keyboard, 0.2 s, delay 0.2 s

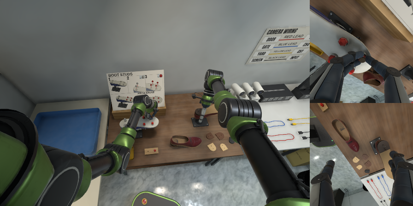R 291 752 503, 0 100 0, 28 0 96, 126, tips 0 -75 146, 12 74 147, -12 74 147. L -25 878 541, -2 100 -3, 78 4 62, 5, tips 0 17 145, 12 -3 144, -12 -7 147. Base. Camera 1841, 0 80 60, 100 0 0

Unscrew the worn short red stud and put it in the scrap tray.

L> x5 thumb 0 2 1 middle 0 -2 1
